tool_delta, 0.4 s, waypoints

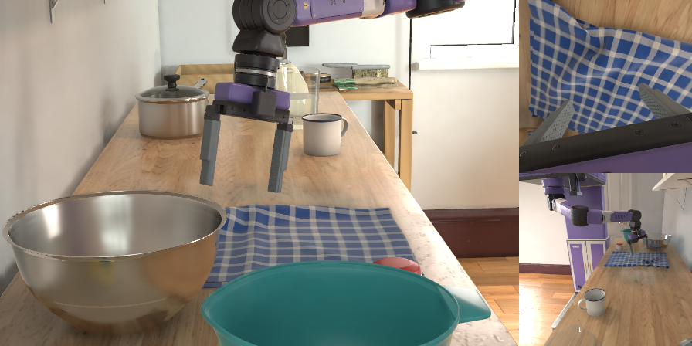R -33 335 1276, -15 96 -22, 84 24 49, 110. Camera 424, 0 25 97, 100 2 0

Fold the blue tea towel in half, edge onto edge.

R523586508478516550500
